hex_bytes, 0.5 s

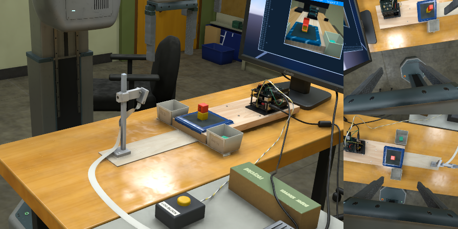R 12 338 1250, 1 100 -1, -78 0 -63, 119. L 109 276 1560, 0 100 0, -78 0 -63, 128. Camera 544, 2 38 92, 100 -5 0

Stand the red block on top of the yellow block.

568A0F7858098027FE0048008047FF800800800000
